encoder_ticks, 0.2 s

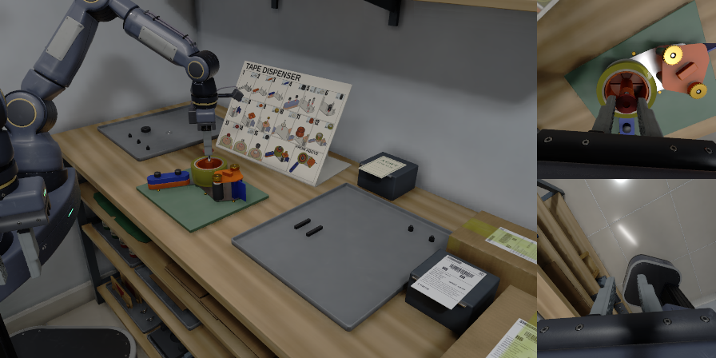R joints -67 17 -104 103 0 69 34, 336 -400 230, 0 0 -100, -94 -34 0, 30. L joints 11 33 15 91 -32 62 27, 500 245 115, 0 0 -100, 14 -99 0, 29. Torso joints 481. Base. Camera 664 -846 607, 0 88 -47, 100 0 0
1284,2238,861,3222,2051,2830,2435,30,2173,2418,2216,3088,1683,2750,2350,29,481,0,0,2048

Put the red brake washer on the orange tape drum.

1284,2238,861,3222,2051,2830,2435,30,2173,2419,2215,3088,1682,2748,2350,19,481,0,0,2048
